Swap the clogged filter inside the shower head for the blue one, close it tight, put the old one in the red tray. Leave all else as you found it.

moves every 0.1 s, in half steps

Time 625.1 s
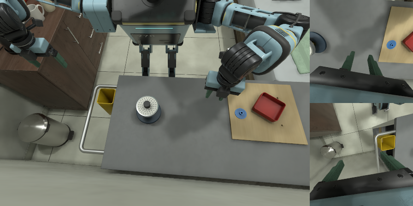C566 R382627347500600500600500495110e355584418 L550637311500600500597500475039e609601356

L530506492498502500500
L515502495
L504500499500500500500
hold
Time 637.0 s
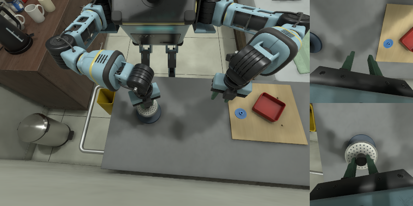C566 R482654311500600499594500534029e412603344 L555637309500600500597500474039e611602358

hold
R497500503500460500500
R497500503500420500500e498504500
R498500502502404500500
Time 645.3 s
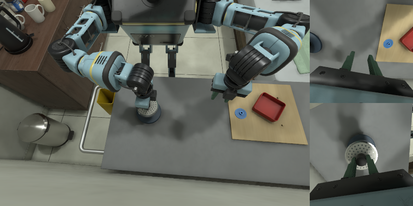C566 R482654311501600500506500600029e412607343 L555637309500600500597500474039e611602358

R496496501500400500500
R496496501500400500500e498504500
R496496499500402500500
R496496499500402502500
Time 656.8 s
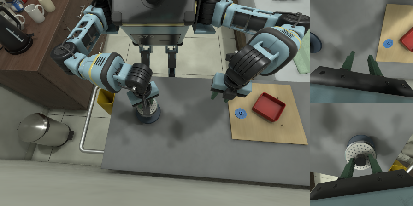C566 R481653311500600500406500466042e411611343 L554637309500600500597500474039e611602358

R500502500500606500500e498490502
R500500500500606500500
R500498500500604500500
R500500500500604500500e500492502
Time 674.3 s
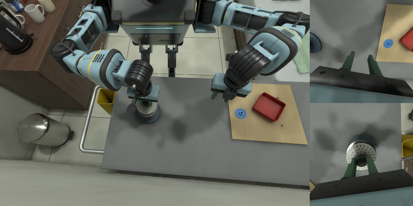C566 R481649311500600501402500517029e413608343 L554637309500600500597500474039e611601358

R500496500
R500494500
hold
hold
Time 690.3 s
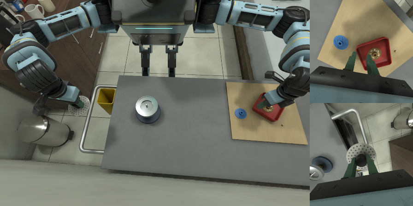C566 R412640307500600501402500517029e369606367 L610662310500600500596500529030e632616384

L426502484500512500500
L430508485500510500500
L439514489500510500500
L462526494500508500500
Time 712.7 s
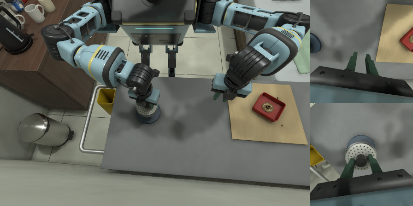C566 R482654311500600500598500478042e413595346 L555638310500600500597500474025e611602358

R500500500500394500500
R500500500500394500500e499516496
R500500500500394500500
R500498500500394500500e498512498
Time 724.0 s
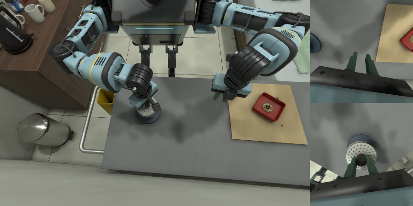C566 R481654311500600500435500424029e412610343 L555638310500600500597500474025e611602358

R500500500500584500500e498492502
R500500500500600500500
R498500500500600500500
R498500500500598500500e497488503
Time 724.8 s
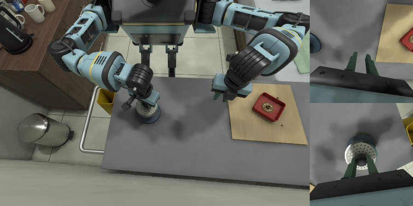C566 R481654311500600500417500556029e411606343 L555638309500600500597500474025e611602358

R496500499500598500500
R496500499500598500500e497488503
R496500501500600500500
R496500501500598502500
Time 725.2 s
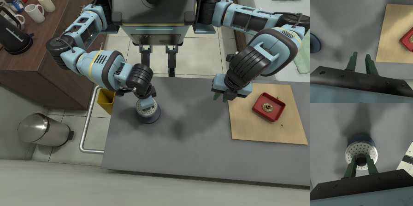C566 R481654311501600500477500597029e411604344 L555638309500600500597500474025e611603358

R496500501500600502500e499484504
R498500502500600500500
R497500503500598500500
R497502504500598500500e499484504
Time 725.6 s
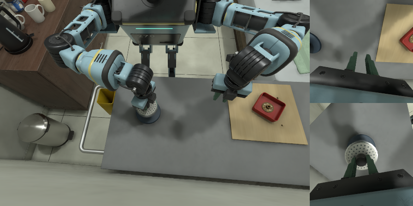C566 R481654311501600499550500587029e411602344 L555638309500600500597500474025e611602358

R497502504502600500500
R497502504502600500500
R497502504502598500500e503484505
R497502503502598500500
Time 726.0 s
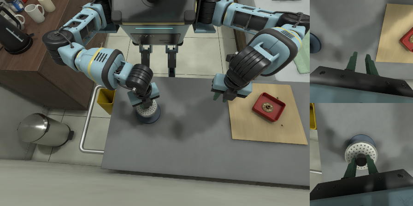C566 R481654311500600499596500529029e412598345 L555638309500600500597500474025e611602358

R499502504502600500500
R499502504502598500500e503482505
R501502504500598500500
R501502504500598500500
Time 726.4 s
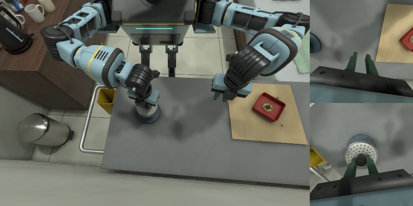C566 R481654311500600499593500464029e413595346 L555638309500600500597500474025e611602358

R501502504502600500500e505482507
R501502504502600500500
R501502504500598500500
R501502504500598500500e505478507
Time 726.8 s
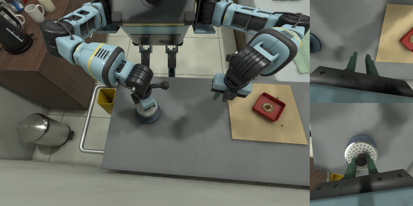C566 R481654311499600500535500406029e414591348 L555638309500600500597500474025e611602358

R502502502500592500500
R502502502500558500500
hold
hold
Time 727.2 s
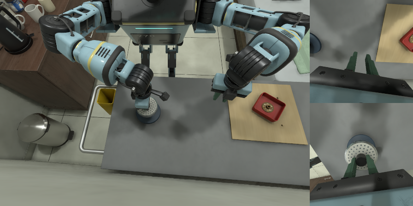C566 R481655311499600500491500400029e415588348 L555638310500600500597500474025e611602358

hold
R502502502500500500515
R502502502500500500513
hold
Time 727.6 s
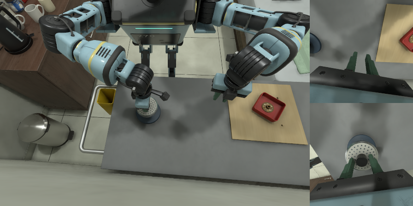C566 R481655311499600500491500400044e415588348 L555638310500600500597500474025e611602358

hold
R500500500500474500500
R500500500500432500500e495512497
R498500500500404500500
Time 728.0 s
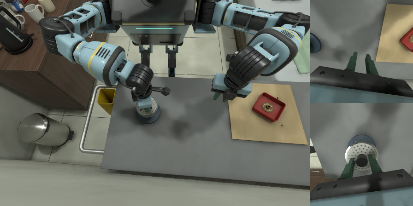C566 R481655311499600500524500403042e414590348 L555638310500600500597500474025e611602358

R500500500500396500500e493520494
R500500500502394500500
R500500500500394500500e495518493
R500500500500394500500
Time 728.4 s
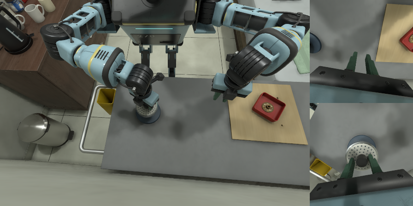C566 R481655311500600499587500450042e413594346 L555638309500600500597500474025e611602358

R500500500500394500500
R500500500500394500500e499516496
R500498498500396500500
R500500500500394500500e499514496
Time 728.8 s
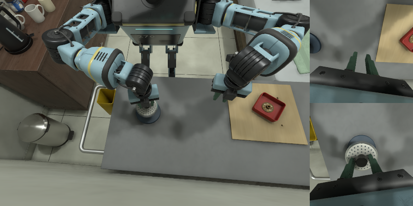C566 R481655311500600500596500528042e412598345 L555638310500600500597500474025e611603358

R500500500500394500500
R500500500500394500500
R500502500500394500500e501512496
R498500500500394502500
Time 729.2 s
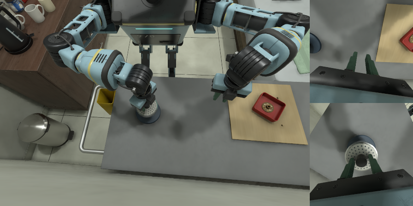C566 R481655311500600500547500588042e411602345 L555638309500600500597500474025e611602358

R500500500500394502500
R502500500500394500500e498512498
R500500500500394500500
R500500500500394500500
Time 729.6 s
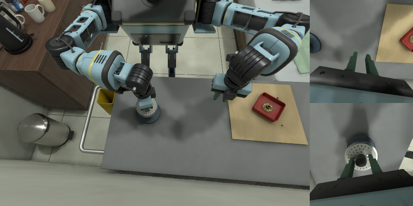C566 R481655311500600500468500595042e411604344 L555638310500600500597500474025e611602358

R500502500500394500500e500508498
R500500500500394500500
R500500500500394500500
R500500500500394500500e500510498
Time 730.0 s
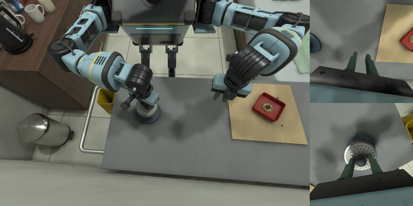C566 R481655311501600500410500543042e411607343 L555638310500600500597500474025e611602358

R500500500500394500500
R500498500500394500494
R500500500500396500500e498506500
R500502500500420500500
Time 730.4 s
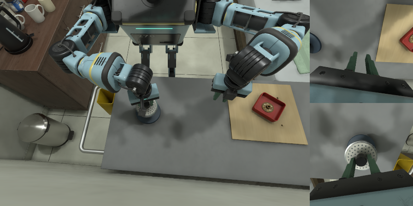C566 R481654311500600501406500467036e411609343 L555638309500600500597500474025e611602358

R500500500500460500500
hold
hold
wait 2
R500500500500500500464
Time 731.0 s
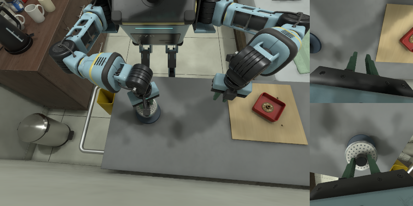C566 R481655311500600501409500458036e411609343 L555638310500600500597500474025e611602358

hold
hold
hold
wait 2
R500500500500542500500
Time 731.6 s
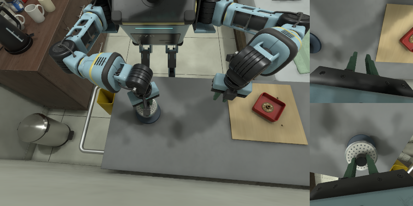C566 R481655311500600501409500458029e411609343 L555638310500600500597500474025e611602358

R502500500500586500500e502490502
R500500498500600500500
R500500498500600500500
R500500498500600500500e500490502
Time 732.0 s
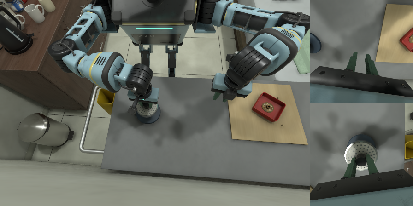C566 R481655311500600501403500526029e411608343 L555638310500600500597500474025e611602358

R498502498500600500500
R498502500500602500500
R498502500500602500500e500490502
R498504500500600500500
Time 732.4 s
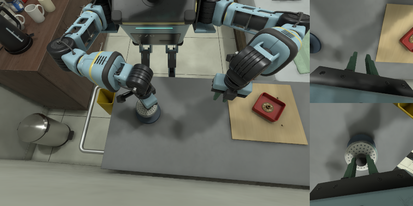C566 R481655311501600500449500586029e411606343 L555638309500600500597500474025e611602358

R498504500500594500500e500490502
R498504502500558500500
R498504502500520500500
hold
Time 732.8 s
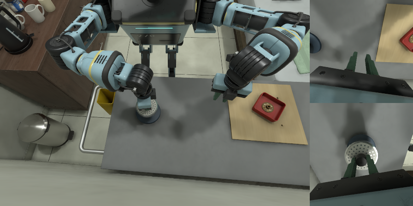C566 R481655311501600500491500600029e411604344 L555638309500600500597500474025e611602358

hold
R498504502500528500500
R498504502500556500500
R498504502500566500500e502488502
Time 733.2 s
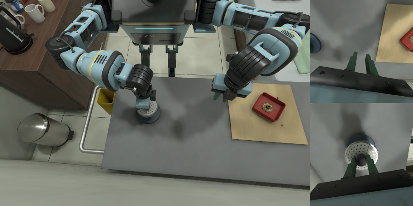C566 R481655311501600500512500599029e411604344 L555638309500600500597500474025e611602358

R498504502500566500500
R498504502500566500500
R498504502502566500500
R497504504502566500500e502490502
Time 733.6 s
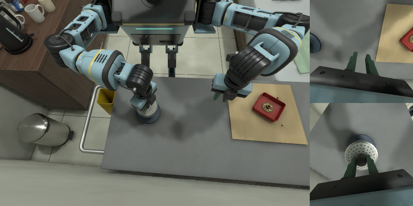C566 R481655311501600499559500581029e412602344 L555638309500600500597500474025e611602358

R497504503500562500500
R497504503502538500500
hold
hold
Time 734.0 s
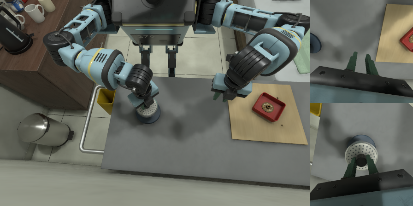C566 R481655311501600499580500560029e411600345 L555638310500600500597500474025e611603358

R500504502500516500500
R500504502500532500500
R500504502502536500500
R500504502502536502500
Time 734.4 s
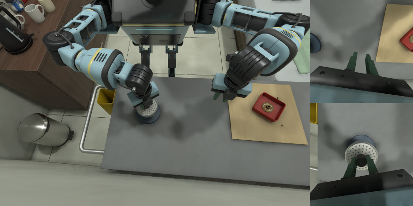C566 R481655311500600499589500545029e411600345 L555638310500600500597500474025e611603358

R500504502502538500500
R502502500500538500500e502490502
R502502500500524500500
R500502500
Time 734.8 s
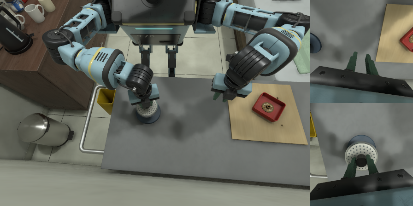C566 R481655311500600499597500524029e412599345 L555638309500600500597500474025e611602358

hold
R500502500500502500500
hold
R500498500
R502494500500504500500
R502494500500518500500
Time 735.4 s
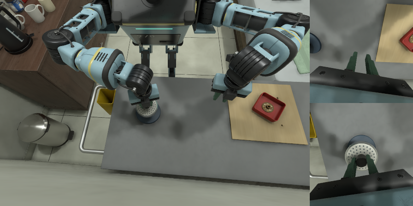C566 R481655311500600500597500522029e412599345 L555638309500600500597500474025e611602358

R502494500500532500500
R500494498500538500500
R500494498500538500500
R500494500500538500500e501486504
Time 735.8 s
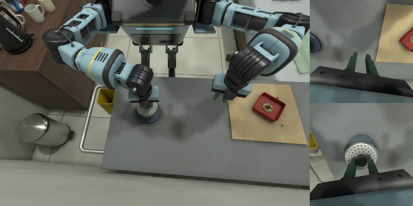C566 R481655311500600500600500498030e412598345 L555638309500600500597500474025e611602358

R500494500500536500500 L500500500
R500494500500522500500
R500496500500508500500
hold
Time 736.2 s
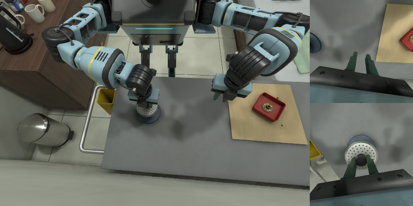C566 R481655311500600500598500481029e413597346 L555638309500600500597500474025e611602358

hold
R500496500500502500521
R500498500
hold
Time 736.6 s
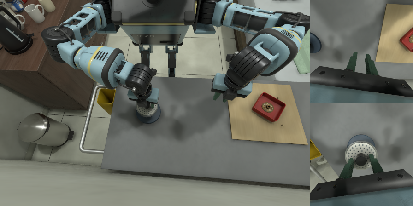C566 R482654311500600500598500481050e413596346 L555638309500600500597500474025e611602358

hold
hold
hold
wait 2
R500488500 L500500500500500500514
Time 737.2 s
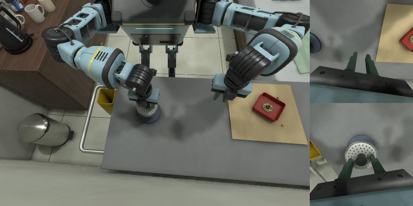C566 R481654311500600500598500480050e413597346 L555638309500600500597500474025e611602358

R498474500500500500508 L500500500500500500528
R500460500
R498450502500500500519 L500500500500500500519
R491442504
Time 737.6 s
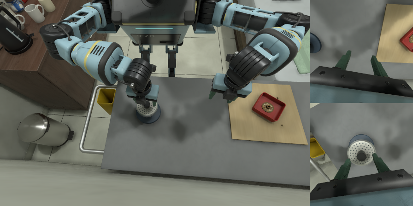C566 R481648311500600500598500481065e413593347 L555638309500600500597500474059e611602358

R478440506500500500513e486468517 L500500500500500500515
R459454510
R442472514500500502513 L500498500500500500514
R434484515
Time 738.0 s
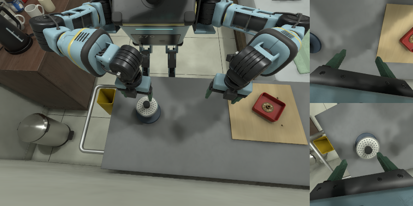C566 R473636313500600500598500481096e406588351 L555638309500600500597500474095e611603358

R433490517500500500511 L500500500500500500515
R437490515
R442490514500500500503e450496526
R450490514
